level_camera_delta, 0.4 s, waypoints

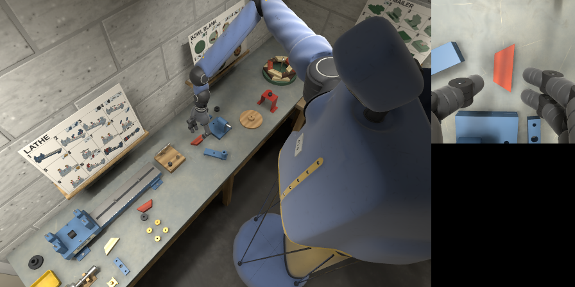R -91 1176 817, -10 99 -11, -72 0 69, 48, tips 0 -36 177, 15 34 179, -15 35 178. Base. Camera 2106, 0 84 54, 100 0 0

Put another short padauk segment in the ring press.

R501557502500500500499t500501500i500499500m500499500 B500500500
